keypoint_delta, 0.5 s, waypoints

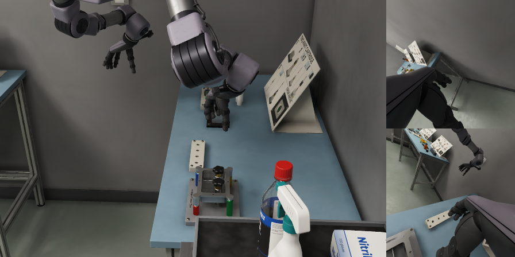R 71 675 1290, 0 100 -1, -47 0 88, 73, tips 15 3 124, 25 91 126, 5 91 125, -15 91 122, -37 91 109. L -298 741 1899, -3 100 -9, 81 -3 -59, 96, tips 15 12 123, 26 -105 124, 5 -106 125, -16 -106 122, -40 -102 103. Base. Camera 898, 0 48 88, 100 0 0

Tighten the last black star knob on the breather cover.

R499486513503501496499501503t500500500i500500500m500500500r500500500l500499500 L500500500
